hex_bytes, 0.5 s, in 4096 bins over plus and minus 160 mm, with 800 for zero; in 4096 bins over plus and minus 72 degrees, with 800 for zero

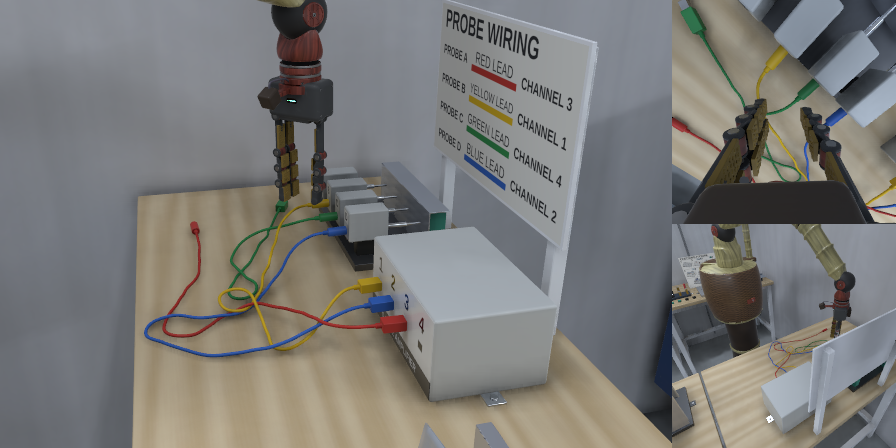R -53 409 1074, 0 100 0, 87 0 -50, 40. Camera 515, 0 40 92, 100 0 0

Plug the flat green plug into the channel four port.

C5737D8A28007FD616B2A
